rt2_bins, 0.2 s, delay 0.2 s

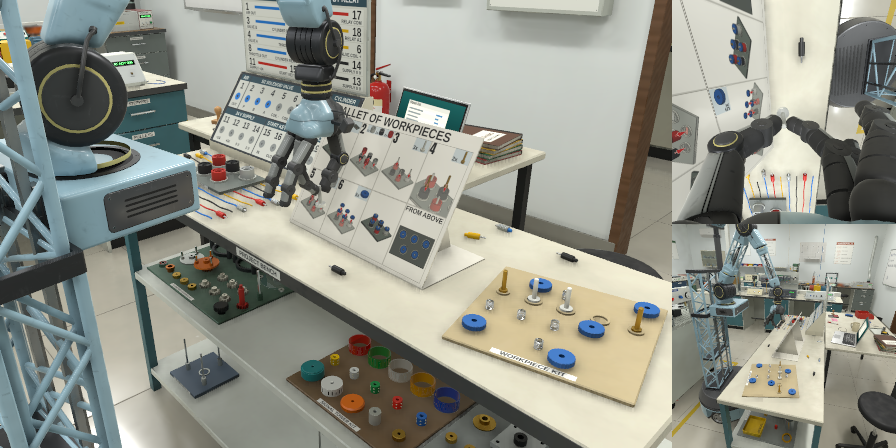R 507 -52 152, 0 -1 -100, -98 20 0, 3, tips 0 -14 176, 30 100 173, 0 13 178, -30 100 174. Base. Camera -310 -841 566, 68 62 -41, 67 -74 -1

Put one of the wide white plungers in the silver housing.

0 138 178 128 128 128 155 255 128 128 128 128 128 128 128 128 128 128 128 128 128 128 128
